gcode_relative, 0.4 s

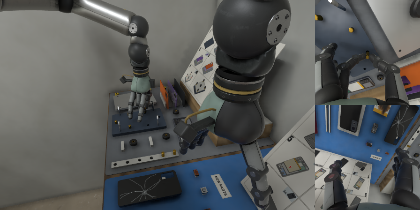R 398 -220 193, 0 0 -100, 0 100 0, 126, tips 0 -75 145, 23 74 147, 0 74 147, -23 74 147. L 505 241 45, 0 0 -100, 86 51 0, 4, tips 0 12 144, 23 -78 145, 0 -10 146, -23 -86 142. Base. Camera 188 -349 464, 46 71 -53, 82 -57 -5

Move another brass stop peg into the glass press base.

T2 G91 G1 X-0.2 Y0.8 Z-4.1 A0.0 B0.0 C0.0 S0.0
